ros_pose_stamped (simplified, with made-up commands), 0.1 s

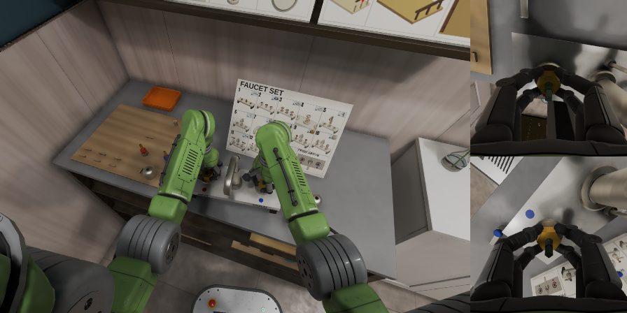R 488 -53 902, 0 0 -100, 75 66 0, 15, tips 18 -15 146, 18 16 147, -18 16 146, -18 -15 146. L 509 150 902, 0 0 -100, 2 -100 0, 15, tips 18 16 146, 18 -15 147, -18 -16 146, -18 16 146. Base. Head 6 55. Camera 106 8 1604, 57 6 -82, 10 -99 0
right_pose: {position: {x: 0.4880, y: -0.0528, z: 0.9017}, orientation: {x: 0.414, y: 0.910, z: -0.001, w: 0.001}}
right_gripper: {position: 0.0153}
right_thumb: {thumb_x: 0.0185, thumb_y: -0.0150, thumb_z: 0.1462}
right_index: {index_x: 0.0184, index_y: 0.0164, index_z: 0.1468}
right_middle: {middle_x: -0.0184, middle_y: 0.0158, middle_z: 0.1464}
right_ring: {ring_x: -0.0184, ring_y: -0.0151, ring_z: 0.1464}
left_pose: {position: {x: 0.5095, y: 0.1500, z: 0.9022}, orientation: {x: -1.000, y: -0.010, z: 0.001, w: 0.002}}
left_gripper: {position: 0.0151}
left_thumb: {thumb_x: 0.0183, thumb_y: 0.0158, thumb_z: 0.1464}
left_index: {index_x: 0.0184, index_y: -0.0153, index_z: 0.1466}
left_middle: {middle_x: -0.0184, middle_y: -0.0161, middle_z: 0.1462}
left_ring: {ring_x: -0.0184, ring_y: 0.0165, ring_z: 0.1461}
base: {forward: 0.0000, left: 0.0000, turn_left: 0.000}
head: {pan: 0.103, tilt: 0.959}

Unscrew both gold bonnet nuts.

right_pose: {position: {x: 0.4881, y: -0.0527, z: 0.9021}, orientation: {x: 0.382, y: 0.924, z: -0.002, w: 0.000}}
right_gripper: {position: 0.0003}
right_thumb: {thumb_x: 0.0184, thumb_y: -0.0071, thumb_z: 0.1439}
right_index: {index_x: 0.0184, index_y: 0.0037, index_z: 0.1423}
right_middle: {middle_x: -0.0184, middle_y: 0.0048, middle_z: 0.1422}
right_ring: {ring_x: -0.0184, ring_y: -0.0040, ring_z: 0.1422}
left_pose: {position: {x: 0.5085, y: 0.1500, z: 0.9025}, orientation: {x: -0.999, y: -0.045, z: 0.001, w: 0.002}}
left_gripper: {position: 0.0001}
left_thumb: {thumb_x: 0.0183, thumb_y: 0.0067, thumb_z: 0.1436}
left_index: {index_x: 0.0184, index_y: -0.0030, index_z: 0.1420}
left_middle: {middle_x: -0.0184, middle_y: -0.0041, middle_z: 0.1426}
left_ring: {ring_x: -0.0184, ring_y: 0.0058, ring_z: 0.1428}
base: {forward: 0.0000, left: -0.0001, turn_left: 0.000}
head: {pan: 0.102, tilt: 0.959}
